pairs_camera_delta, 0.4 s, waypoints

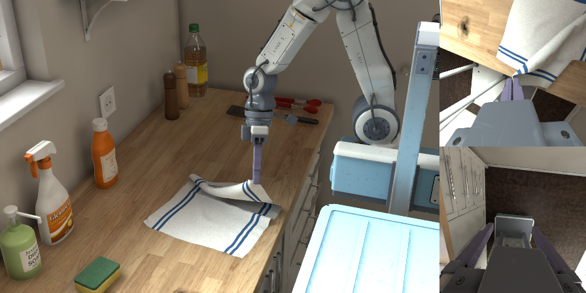R 607 -111 1663, 2 87 50, 94 15 -30, 80. L 91 80 1440, -3 98 20, -4 -20 98, 1. Camera 1850, -2 -87 -50

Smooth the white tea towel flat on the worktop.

R: position x=+0 y=+0 z=+0 | L: position x=-22 y=+107 z=-18 rotation rx=-6.1 ry=-15.2 rz=-4.3 grip=-1
